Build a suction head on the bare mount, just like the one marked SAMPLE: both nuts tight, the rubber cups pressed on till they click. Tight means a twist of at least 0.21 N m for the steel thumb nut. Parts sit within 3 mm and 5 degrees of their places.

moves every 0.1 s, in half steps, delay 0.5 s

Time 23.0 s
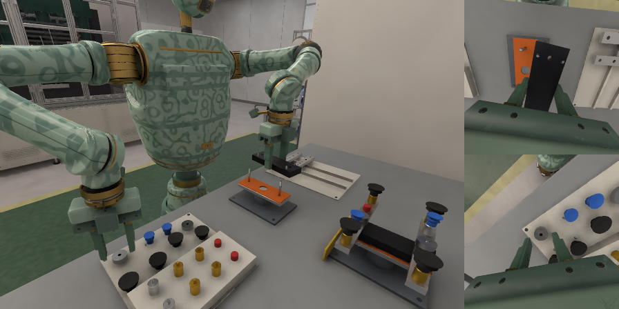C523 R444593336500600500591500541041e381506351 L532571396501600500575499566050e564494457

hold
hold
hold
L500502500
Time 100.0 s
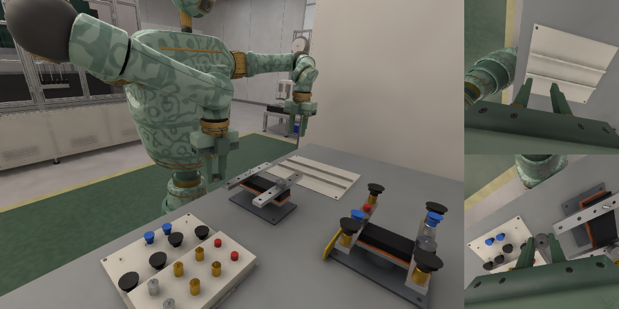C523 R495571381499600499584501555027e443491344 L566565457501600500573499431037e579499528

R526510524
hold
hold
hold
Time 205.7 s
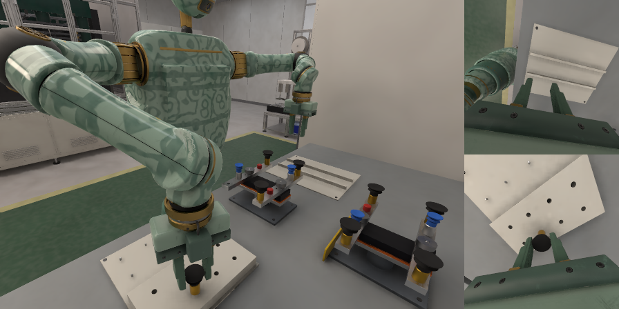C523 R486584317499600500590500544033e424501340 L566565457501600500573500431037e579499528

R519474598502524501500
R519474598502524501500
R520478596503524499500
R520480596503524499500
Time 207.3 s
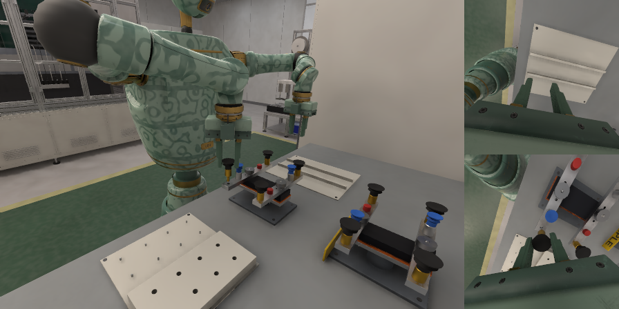C523 R499565384499600500600501494033e443493344 L566565457501600500573499431037e579499528

R498504499
R498508499
R500510500
R499512502
R499514502
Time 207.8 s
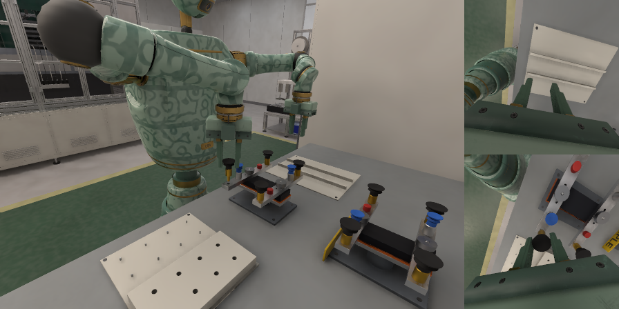C523 R500566384499600500600501494033e443493344 L566565457501600500573499431037e579499528

R500514500
R500514500
R499512502
R497510501
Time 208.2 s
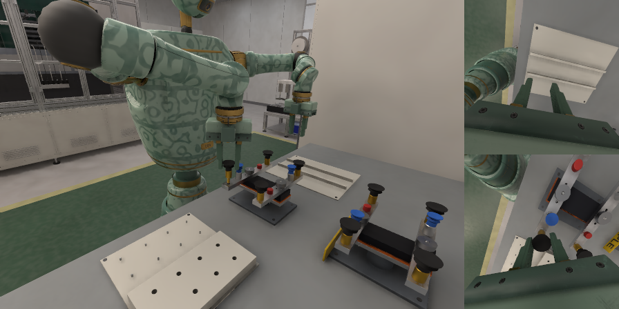C523 R500568384499600500600501494033e444494344 L566565457501600500573499431037e579499528

R500506500
R500502500
hold
hold
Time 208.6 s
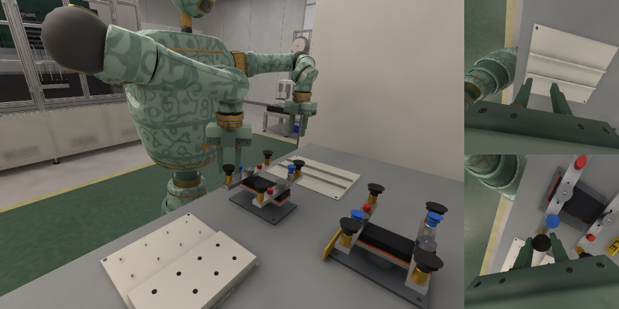C523 R500571384499600500600501494033e444496344 L566565457501600500573499431037e579499528

R500502500500500500511
hold
hold
R497498501
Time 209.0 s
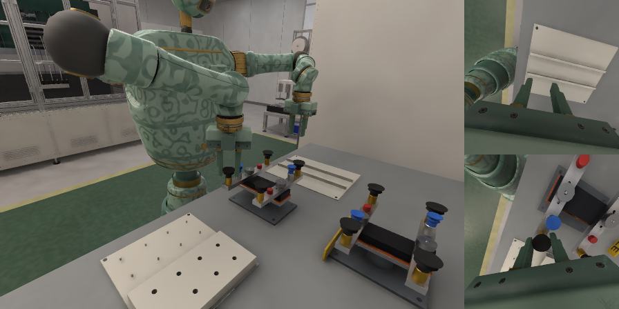C523 R500572384499600499600501494033e444497344 L566565457501600500573499431037e579499528

R496480501
R492446497
R470432488
R439442475
R417458465
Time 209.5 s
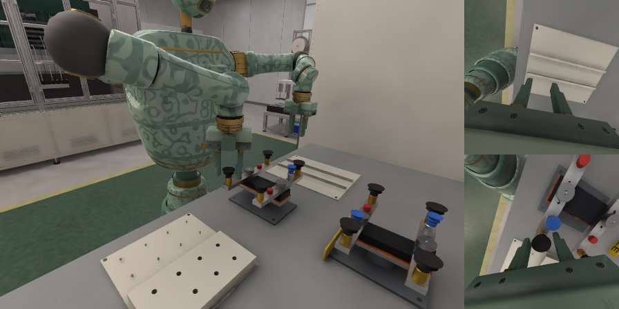C523 R500572384499600499600501494044e444497344 L566565457501600500573499431037e579499528

R408466460
R415476464e392490501
R430488471e413498506
R452496481e442498507
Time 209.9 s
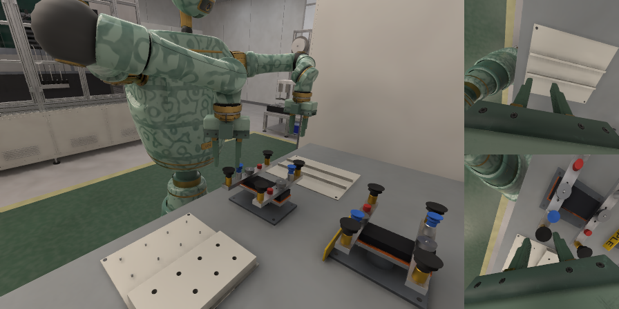C523 R493560381499600499600500494044e435490343 L566565457501600500573499431037e579499528

R478500490e473498503
R494500498e494500500
hold
hold
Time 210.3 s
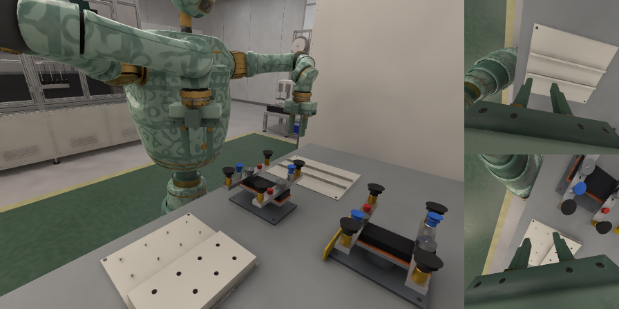C523 R477555374500600500600500494044e412488342 L566565457501600500573499431037e579499528

hold
hold
R500500500
hold
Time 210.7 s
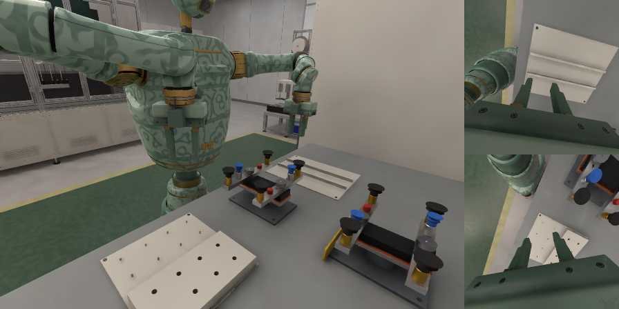C523 R473555372499600500600501494044e409488343 L566565457501600500573499432037e579499528

hold
hold
hold
hold
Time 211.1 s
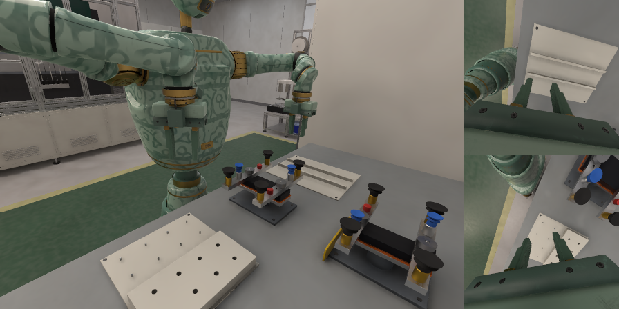C523 R473555372499600500600501494044e409488343 L566565457501600500573499431037e579499528

hold
hold
hold
hold
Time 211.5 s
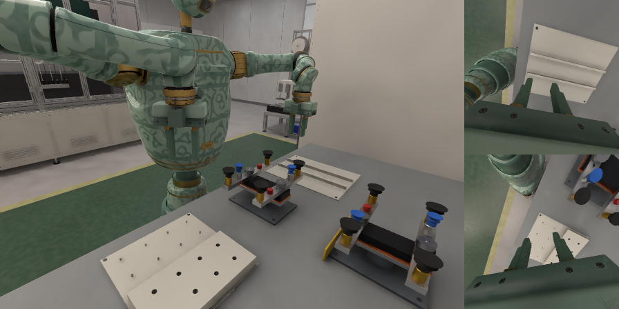C523 R473555372499600500600501494044e409488343 L566565457501600500573499431037e579499528

hold
hold
hold
hold
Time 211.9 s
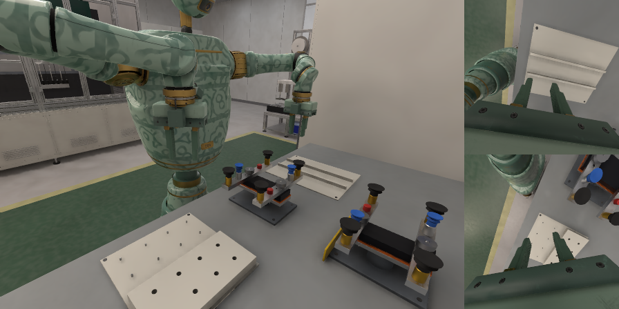C523 R473555372499600500600501494044e409488343 L566565457501600500573499431037e579499528

done
